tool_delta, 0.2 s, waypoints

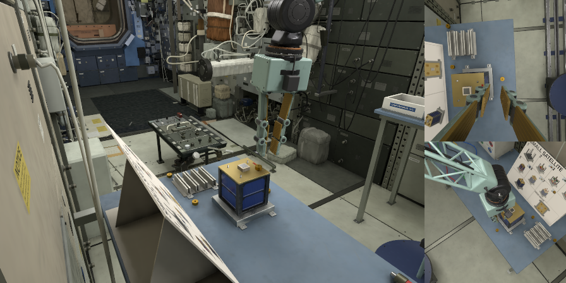R 153 334 698, -7 100 0, 94 7 32, 30. Camera 1327, -1 42 91, 100 1 0

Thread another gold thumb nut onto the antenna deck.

R511514512494498465500
